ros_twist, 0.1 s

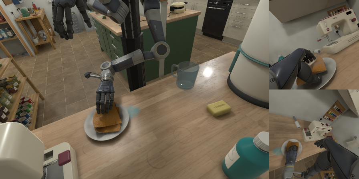R 518 62 366, 0 0 -100, 100 0 0, 96, tips 15 -12 123, 21 106 124, 4 106 125, -13 107 122, -28 104 102. L 614 109 49, 68 14 -72, -62 -41 -66, 55, tips 15 -12 124, 21 -82 125, 4 -82 125, -13 -82 122, -27 -84 109. Camera 917 421 487, -70 -31 -65, -33 94 -10

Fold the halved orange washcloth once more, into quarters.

right_twist: {linear: {x: 0.000, y: 0.000, z: 0.000}, angular: {x: 0.00, y: 0.00, z: 0.00}}
right_gripper: {position: 0.096}
right_thumb: {thumb_x: 0.000, thumb_y: 0.000, thumb_z: 0.000}
right_index: {index_x: 0.000, index_y: 0.000, index_z: 0.000}
right_middle: {middle_x: 0.000, middle_y: 0.000, middle_z: 0.000}
right_ring: {ring_x: 0.000, ring_y: 0.000, ring_z: 0.000}
right_little: {little_x: 0.000, little_y: 0.000, little_z: 0.000}
left_twist: {linear: {x: -0.091, y: -0.057, z: 0.039}, angular: {x: -0.07, y: 0.29, z: 0.08}}
left_gripper: {position: 0.055}
left_thumb: {thumb_x: 0.000, thumb_y: 0.000, thumb_z: 0.000}
left_index: {index_x: 0.000, index_y: 0.000, index_z: 0.000}
left_middle: {middle_x: 0.000, middle_y: 0.000, middle_z: 0.000}
left_ring: {ring_x: 0.000, ring_y: 0.000, ring_z: 0.000}
left_little: {little_x: 0.000, little_y: 0.000, little_z: 0.000}
